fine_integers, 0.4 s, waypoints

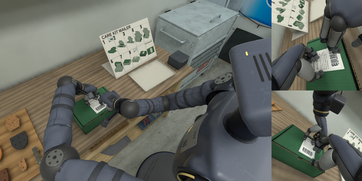R 514 11 955, 33 -7 -94, 92 -22 34, 24, tips 15 28 124, 24 67 125, 6 67 125, -10 40 66, -21 39 60. L 616 12 918, -1 12 -99, -11 99 12, 38, tips 15 -21 124, 21 -75 126, 4 -74 126, -12 -73 122, -27 -75 109. Base. Camera 188 278 1578, 32 -54 -78, -84 -55 4
51422,1113,95534,22459,17704,3130,2398,1534,2759,12404,2410,6653,12528,629,6661,12529,-968,4040,6578,-2103,3892,5989,61642,1178,91815,-1659,31306,1882,3804,1468,-2125,12403,2069,-7494,12629,399,-7364,12624,-1213,-7329,12194,-2722,-7540,10914,0,0,0

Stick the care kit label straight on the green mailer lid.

50223,-5499,97376,21752,18844,3992,3415,1528,2124,12405,2411,7238,12529,631,7279,12531,-971,4030,6541,-2080,3884,5995,57947,2235,90641,-1594,31361,2294,4218,1480,-2115,12405,2135,-8104,12637,416,-7533,12710,-1216,-7383,12193,-2750,-7582,10917,31,0,-3
